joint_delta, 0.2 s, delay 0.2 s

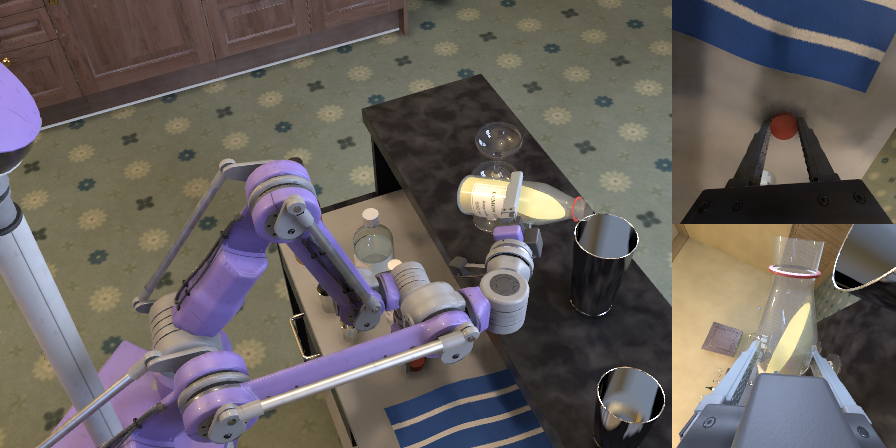R joints -46 52 87 81 54 -18, 418 548 435, -18 98 -11, 31 -5 -95, 67. L joints 41 32 157 5 85 114, 263 441 13, 0 0 -100, -42 -91 0, 37. Torso joints 304. Camera 623 -348 1357, -37 58 -73, 89 44 -10

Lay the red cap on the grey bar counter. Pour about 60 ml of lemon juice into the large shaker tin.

R500501498501500501490 L501507503502502499463
